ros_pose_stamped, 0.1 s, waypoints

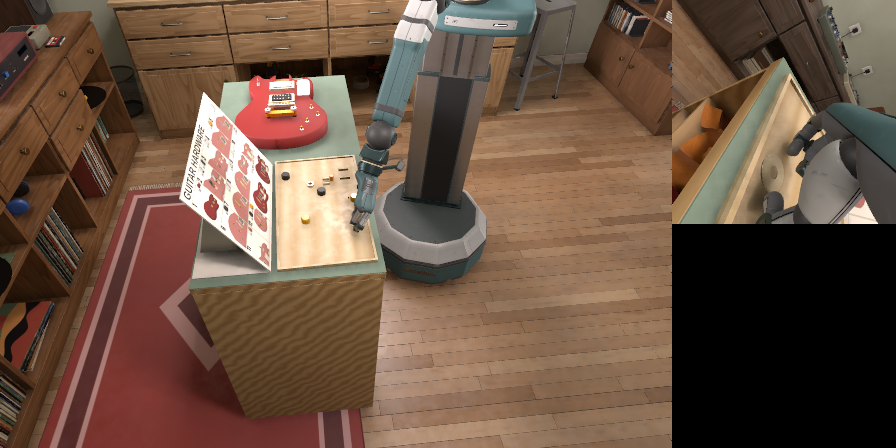R 744 -201 871, 6 -36 -93, 99 17 0, 28, tips 16 17 106, 16 77 108, 7 44 74. Base. Camera 1562 -25 1728, -67 -19 -72, -25 97 -2
pose: {position: {x: 0.7439, y: -0.2014, z: 0.8711}, orientation: {x: 0.632, y: 0.752, z: -0.121, w: 0.140}}
gripper: {position: 0.0281}
thumb: {thumb_x: 0.0158, thumb_y: 0.0172, thumb_z: 0.1065}
index: {index_x: 0.0164, index_y: 0.0769, index_z: 0.1078}
middle: {middle_x: 0.0065, middle_y: 0.0437, middle_z: 0.0742}
base: {forward: 0.0000, left: 0.0000, turn_left: 0.000}

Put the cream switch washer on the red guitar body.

pose: {position: {x: 0.7438, y: -0.2012, z: 0.8650}, orientation: {x: 0.632, y: 0.752, z: -0.120, w: 0.141}}
gripper: {position: 0.0282}
thumb: {thumb_x: 0.0157, thumb_y: 0.0170, thumb_z: 0.1064}
index: {index_x: 0.0164, index_y: 0.0771, index_z: 0.1078}
middle: {middle_x: 0.0065, middle_y: 0.0437, middle_z: 0.0743}
